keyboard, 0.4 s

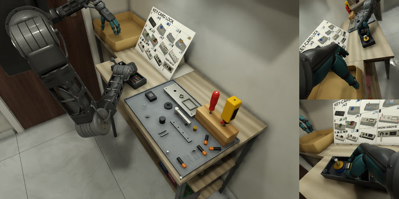R -150 749 994, -43 70 57, 78 -3 62, 19, tips 14 23 124, 15 71 125, 7 43 72, -10 41 64. L -263 630 1256, 1 100 -1, -84 1 55, 96, tips 15 12 123, 21 -106 124, 4 -106 125, -13 -107 122. Base. Camera 783, 0 71 71, 100 1 0

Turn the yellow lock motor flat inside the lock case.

R> a1 k3 l2 index 0 -1 0 middle -1 0 0 ring 0 -1 1
